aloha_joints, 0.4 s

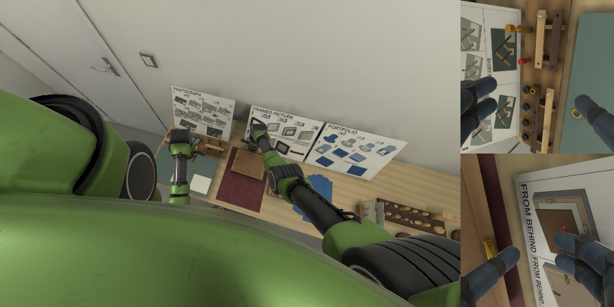R joints -27 30 37 7 -82 25, 571 20 71, 40 0 -92, 92 0 40, 33, tips 0 -25 146, 12 25 147, -12 24 147. L joints 21 -18 119 -3 -108 -22, 386 313 210, 53 -1 -85, -85 1 -53, 75, tips 0 45 146, 12 -47 147, -12 -47 147. Torso joints 818. Base. Camera 90 20 1016, 37 13 -92, 32 -95 0
[0.363, -0.320, 2.082, -0.050, -1.888, -0.389, 0.59, 0.000, 0.045, 0.146, 0.012, -0.047, 0.147, -0.012, -0.047, 0.147, -0.478, 0.527, 0.647, 0.131, -1.427, 0.440, 0.26, 0.000, -0.025, 0.146, 0.012, 0.025, 0.147, -0.012, 0.024, 0.147, 0.818, 0.000, 0.000, 0.000]

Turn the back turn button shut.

[0.363, -0.321, 2.083, -0.050, -1.888, -0.389, 0.42, 0.000, 0.036, 0.145, 0.012, -0.037, 0.147, -0.012, -0.037, 0.147, -0.513, 0.473, 0.711, 0.136, -1.432, 0.475, 0.26, 0.000, -0.025, 0.146, 0.012, 0.025, 0.147, -0.012, 0.025, 0.147, 0.818, 0.000, 0.000, 0.000]
